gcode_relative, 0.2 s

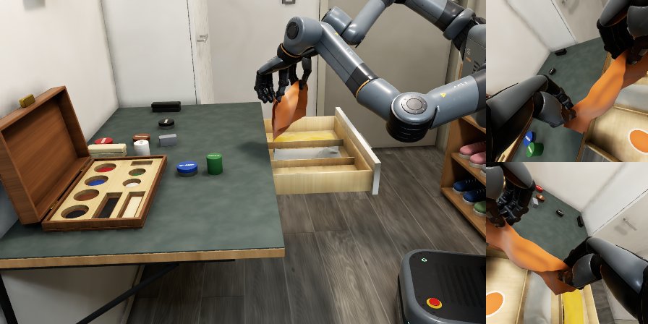R 627 -24 956, 0 0 -100, 98 -22 0, 0, tips 22 39 123, 24 56 124, 6 54 123, -14 59 121. L 681 132 957, 0 0 -100, -89 45 0, 0, tips 23 -40 123, 24 -56 124, 6 -53 123, -14 -60 121. Base. Camera 470 1317 1296, 24 -88 -41, -97 -24 -4

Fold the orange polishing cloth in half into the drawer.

T1 G91 G1 X-11.4 Y12.3 Z-1.8 A0.1 B0.0 C-3.3 S0.0
T2 G91 G1 X-3.9 Y6.9 Z-1.7 A0.0 B0.0 C-3.3 S0.0
